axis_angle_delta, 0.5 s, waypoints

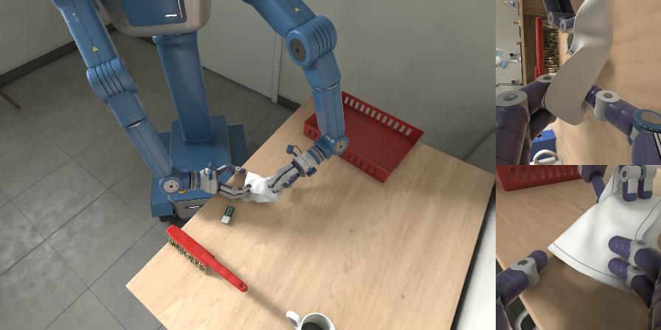R 469 193 24, -5 96 -26, 100 7 6, 56, tips 0 -37 145, 12 36 147, -12 36 147. L 530 288 50, 40 -85 -35, -21 29 -94, 4, tips 0 12 145, 12 -9 146, -12 -10 146. Camera 997 153 799, -60 6 -80, 13 99 -2

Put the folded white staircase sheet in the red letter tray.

right position: 0.0 0.0 0.0; gripper: 5.6; thumb: 0.0 0.0 0.0; index: 0.0 0.0 0.0; middle: 0.0 0.0 -0.1
left position: 1.0 2.0 0.5; rotation: 0.06 -0.22 -0.97 0.1; gripper: 2.3; thumb: 0.0 0.8 0.1; index: 0.0 -1.1 0.0; middle: 0.0 -1.0 0.1
